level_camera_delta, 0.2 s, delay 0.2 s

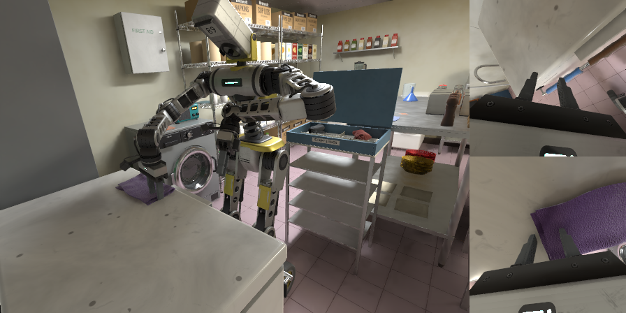R -308 393 744, -8 99 7, -73 -11 68, 45. L -64 306 701, -23 82 -53, 9 56 82, 40. Base. Camera 1266, -2 34 94, 100 6 0

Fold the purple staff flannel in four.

R499507501 L500500500 B500500500
